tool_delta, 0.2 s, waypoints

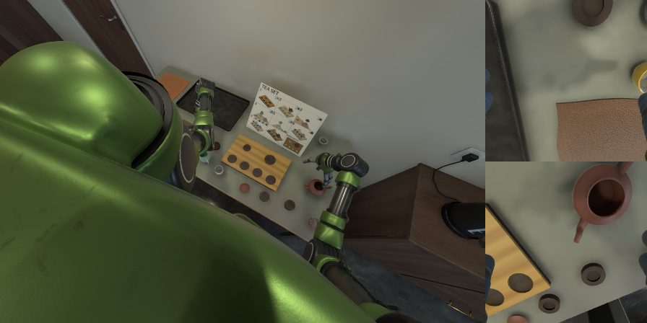R 363 782 296, 0 100 0, 56 0 -83, 126, tips 0 -75 146, 12 74 147, -12 74 147. L -224 826 624, 0 100 0, -61 0 -80, 126, tips 0 75 145, 12 -74 147, -12 -74 147. Base. Head 37 65. Camera 967, 0 91 42, 100 0 0

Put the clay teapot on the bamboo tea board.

R508519494500500521500 L500500500500500500500
